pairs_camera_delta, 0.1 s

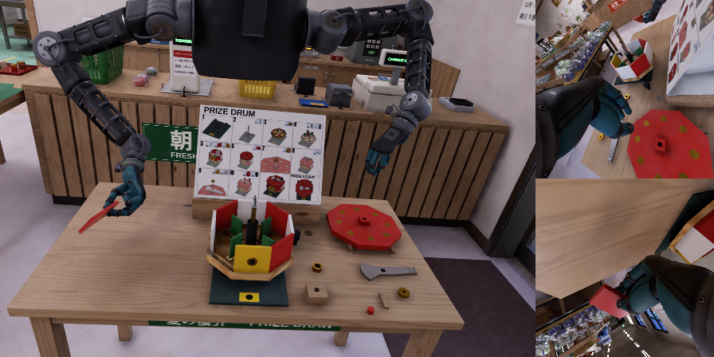R -423 83 982, -40 46 -79, 67 74 9, 3, tips 16 36 124, 25 53 125, 6 55 125, -10 43 56. L 335 -27 1130, -10 88 47, 76 -24 61, 16, tips 15 -31 124, 24 -62 125, 6 -62 125, -10 -40 66. Base. Camera 1516, 10 -88 -47

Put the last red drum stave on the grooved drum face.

R: position x=+2 y=+6 z=-16 rotation rx=-1.1 ry=+14.9 rz=-5.6 grip=-3 thumb thumb_x=+3 thumb_y=+19 thumb_z=-7 index index_x=-3 index_y=-11 index_z=-5 middle middle_x=-1 middle_y=-9 middle_z=-4 ring ring_x=+0 ring_y=+0 ring_z=+0 | L: position x=+0 y=+0 z=+0 thumb thumb_x=+0 thumb_y=+0 thumb_z=+0 middle middle_x=+0 middle_y=+0 middle_z=+0 ring ring_x=+0 ring_y=+0 ring_z=+0
